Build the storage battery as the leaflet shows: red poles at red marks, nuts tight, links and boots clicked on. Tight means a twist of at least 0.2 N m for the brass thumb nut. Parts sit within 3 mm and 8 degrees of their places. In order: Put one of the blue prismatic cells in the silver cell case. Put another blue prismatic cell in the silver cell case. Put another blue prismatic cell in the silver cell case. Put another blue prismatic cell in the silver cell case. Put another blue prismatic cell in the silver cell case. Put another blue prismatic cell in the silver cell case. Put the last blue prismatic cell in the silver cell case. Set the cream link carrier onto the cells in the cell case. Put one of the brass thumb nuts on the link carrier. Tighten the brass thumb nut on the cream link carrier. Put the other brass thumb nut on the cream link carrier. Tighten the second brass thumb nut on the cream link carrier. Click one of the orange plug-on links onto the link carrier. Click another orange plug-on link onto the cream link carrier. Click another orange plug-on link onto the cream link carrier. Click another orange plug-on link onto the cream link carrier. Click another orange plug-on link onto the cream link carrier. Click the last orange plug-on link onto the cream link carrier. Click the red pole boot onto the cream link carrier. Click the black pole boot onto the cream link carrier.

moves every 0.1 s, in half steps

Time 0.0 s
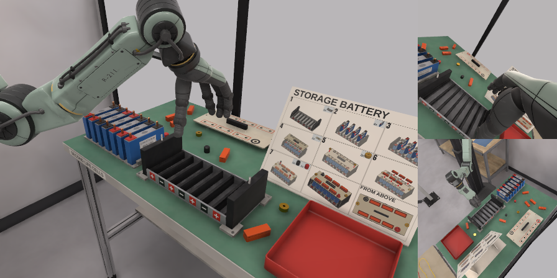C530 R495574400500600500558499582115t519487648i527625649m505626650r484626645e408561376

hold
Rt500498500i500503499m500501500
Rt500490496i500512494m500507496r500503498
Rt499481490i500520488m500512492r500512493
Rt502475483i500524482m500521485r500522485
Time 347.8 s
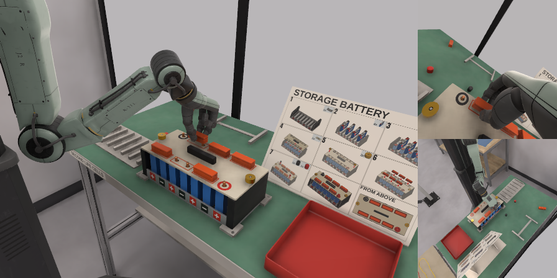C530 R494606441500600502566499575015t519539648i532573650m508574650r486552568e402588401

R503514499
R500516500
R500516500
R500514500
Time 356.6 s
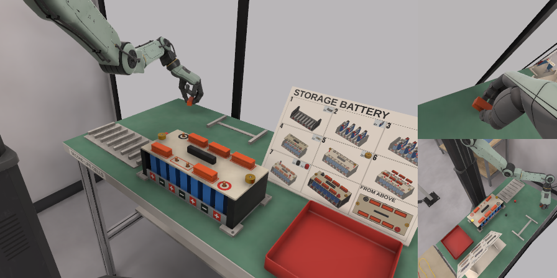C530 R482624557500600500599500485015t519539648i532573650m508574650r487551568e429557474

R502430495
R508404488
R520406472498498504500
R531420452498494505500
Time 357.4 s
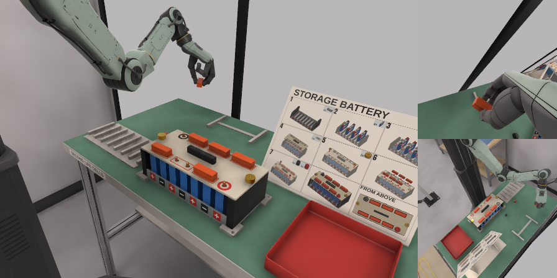C530 R495595535493600499599507493015t519539648i532573650m508574650r487551568e436567460

R563500390498488510500
R557500390498486510500
R550500386498484508500
R543502383499484506500
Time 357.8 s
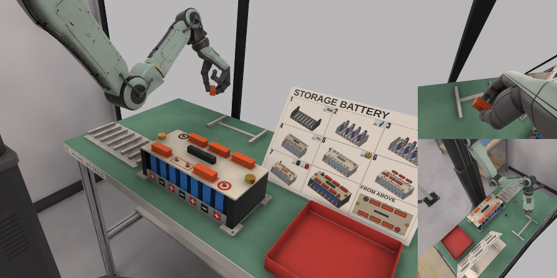C530 R506595514487599498599513502015t519539648i532573650m508574650r487551568e441575444

R533502381500482504500
R524500379502480505500
R517500376504478506500
R509500374503478503500
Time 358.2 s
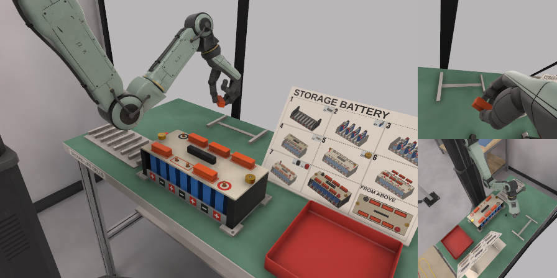C530 R512595487483599497597517518015t519539648i532573650m508574650r487551568e440581427

R499500377504476502500
R492498378504474502500
R482498382504474500500
R474500389503474497500
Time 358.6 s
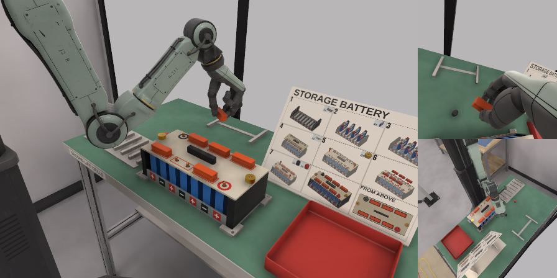C530 R511595456483599498590516539015t519539648i532573650m508574650r487551568e433586412

R467502395503474497500
R461502403503474497500
R456500409502476495500
R450500418502476492500
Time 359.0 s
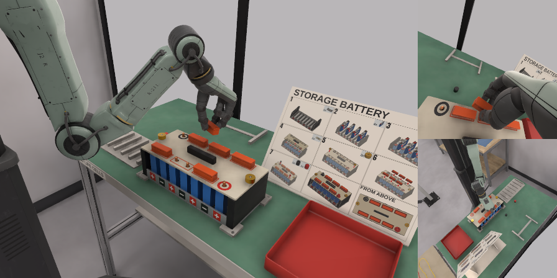C530 R502595434488599499581510557015t519539648i532573650m508574650r487551568e420588404

R446502425502476492500
R446506431502476492500
R445518437502478492500
R445528442500480491500
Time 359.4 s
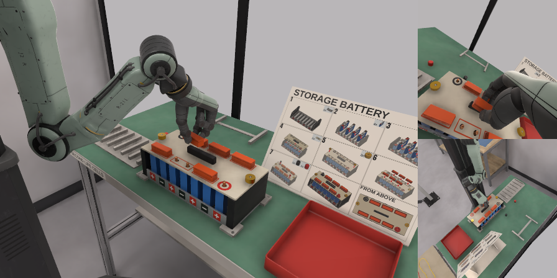C530 R490596418496600500570502571015t519539648i532573650m508574649r487551568e405588404

R457534459499484493500
R479538479499492497500
R493532492
R499516497499500502500
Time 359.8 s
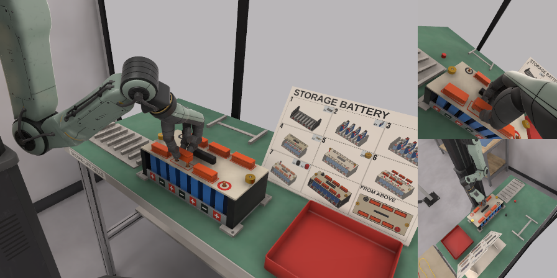C530 R484603412501600501565499576015t519539648i532573650m508574649r487551568e395587408

hold
hold
hold
R501500503498502499500
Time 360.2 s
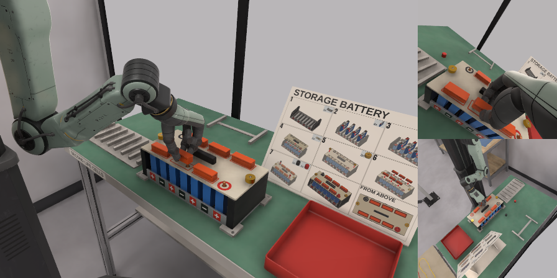C530 R484604412500600501565500576015t519539648i532573650m508574649r487551568e395587408

R501504503499504497500
R499508502
R499512502
R499514502
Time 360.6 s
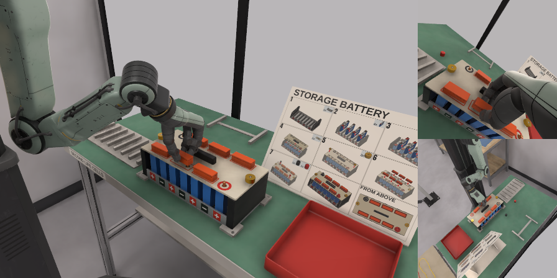C530 R484606413501600500566499575015t519539648i532573650m508574649r487551568e393587408

R502516501
R502516501
R500514500
R500514500
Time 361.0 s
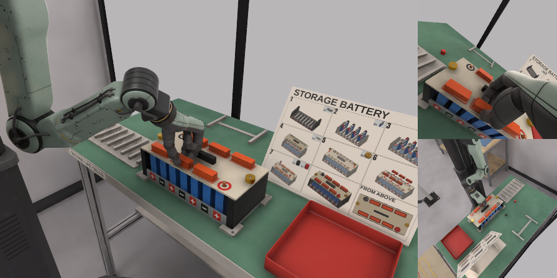C530 R484608413501600500566499575015t519539648i532573649m508573649r487551568e392586409

R500518500
Rt504537484m499483493
R502518501499502502500
hold
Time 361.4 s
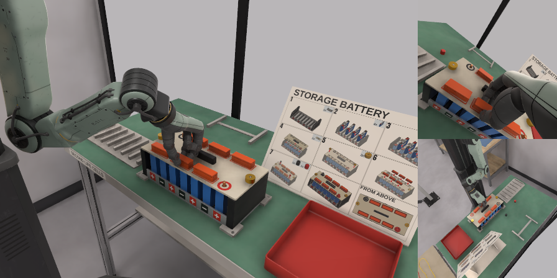C530 R484608413502600500566498575015t519538648i532572649m507573649r487551568e391586409

hold
R500512500t501513496i498491497m500491496
R502506501t501500500i500499500m500499500
R500502500t500501500
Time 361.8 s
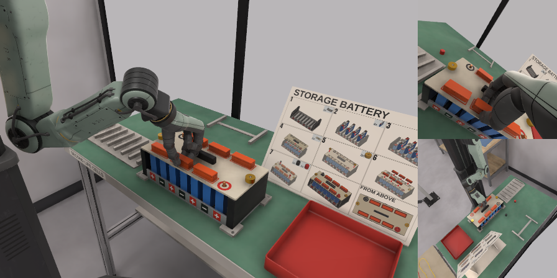C530 R484608413502600500566499575018t519535649i532572649m507573649r487551568e391586409

R498498499
R498494499t501504499i499501500m501501500r500497512
R500492500r500497511
R500488500
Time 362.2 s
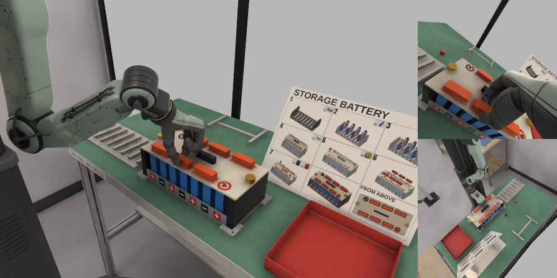C530 R484608413501600500566499575020t519536649i531574650m508575650r487548577e392586408

R500486500t501503500r500500501
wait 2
Rt500503499
R500500500
Rt500502499
R500496500t500501500
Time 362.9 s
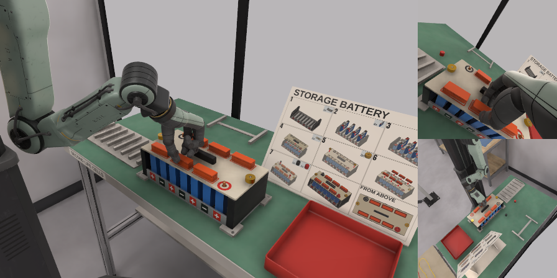C530 R484606413501600500566499575019t519536649i531574650m508575649r487548578e393586408

R500490500t500499500i500501500m500501500
R500482500
R500474500t500497500i500503500m500503500
R500470500t500496500i500505500m500505500r500500501
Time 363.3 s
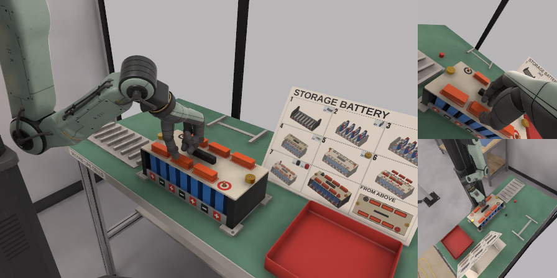C530 R484602413501600500566499575022t519535649i531576650m508576649r487548578e395587408

R500472500m500504500
R500484500r500500501
Rr500500501
hold
hold
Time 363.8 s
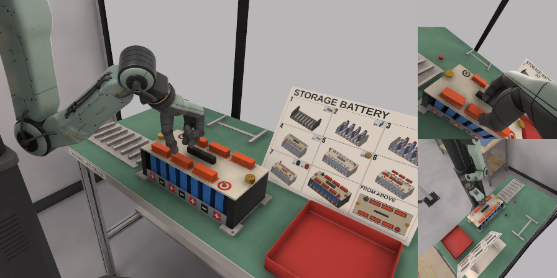C530 R484598413501600500566499575029t519532649i531580650m508580649r487548579e397587407

R504500515500504500500
R507500534500508500500t500499500i500501500m500501500
R510500551500512500500
R511500562500514500500
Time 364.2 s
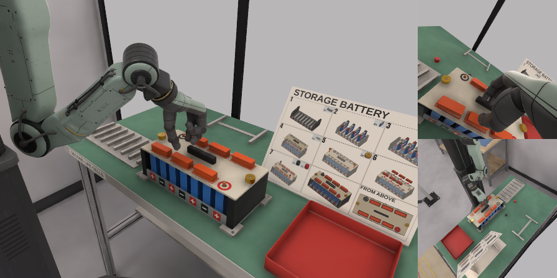C530 R485598419501600500571500571030t519531649i531581650m508581649r487548580e395587405

R512500565501516498500t500499500i500501500m500501500
R512500565503516499500t500498500i500502500
R509500566503516499500
R509500566501518498500
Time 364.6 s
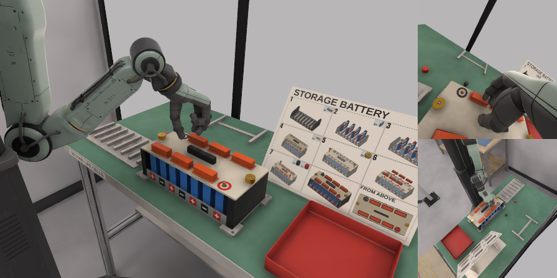C530 R488598434500600499579500561033t519530649i531582650m508582649r487548580e395587400

R509500566501518498500i500501500m500502500
R507498567503518499500
R504498568503518499500
R501500569503520499500t500499500
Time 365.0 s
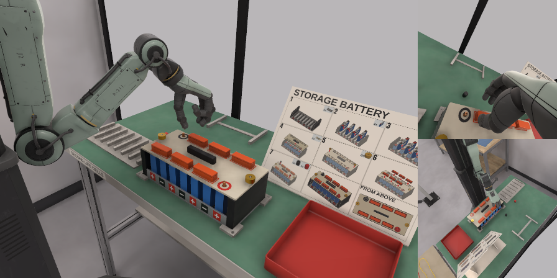C530 R490598449501600499587500549035t519530649i531583650m508584649r487548580e401588397

R497500569502520501500t500498500i500501500
R492498571500522500500
R489498572501524498500
R483500571502524501500i500501500m500501500
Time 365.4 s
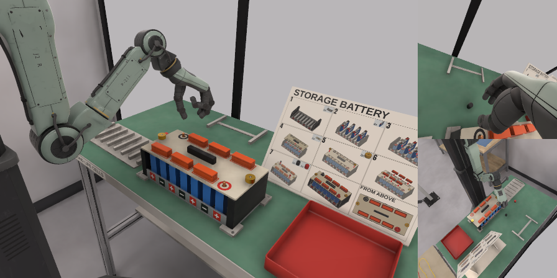C530 R489598465501600499594499533037t519528649i531584650m508584649r487548580e410588400

R469500567502526501500
R459498565500528500500
R451500559502530501500
R435508550502530501500
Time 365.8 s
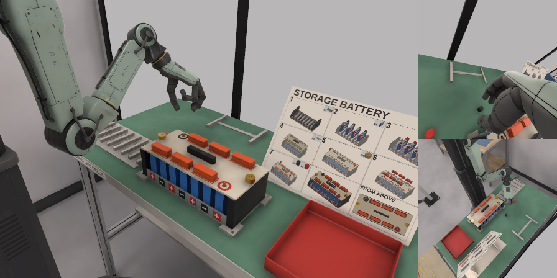C530 R480598479501600500599499511038t519528649i531585650m508585649r487548580e415588408

R423514544499530502500
R423534539501530503500
R429568536501528503500
R449594525499520502500
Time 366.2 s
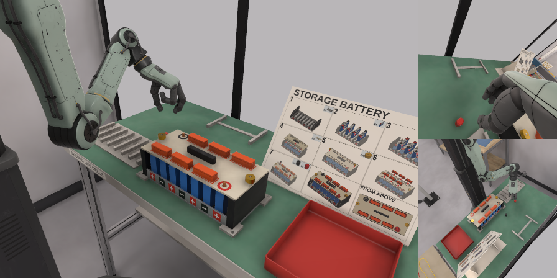C530 R464607488501600500599499488038t519528649i531585650m508585649r487548580e414588413

R474602513499510502500
R491586505
R498560499
R501532498
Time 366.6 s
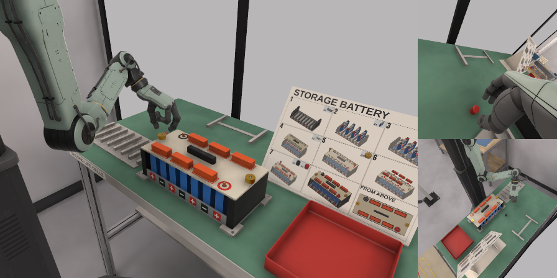C530 R460624490501600499599499483038t519528649i531585650m508585649r487548580e413588409

R501512498502500501500
hold
hold
R500502500
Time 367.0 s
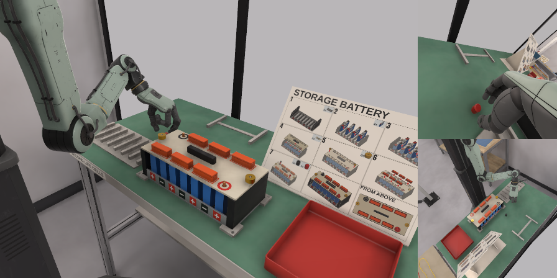C530 R460627490501600500599499483038t519528649i531585650m508585649r487548580e413588408

R501514507
R503526517t501502500i500499500m500499500
R502532514t501501500i499500500m499500500
R501532507t501508499i499497500m500497500r500500499
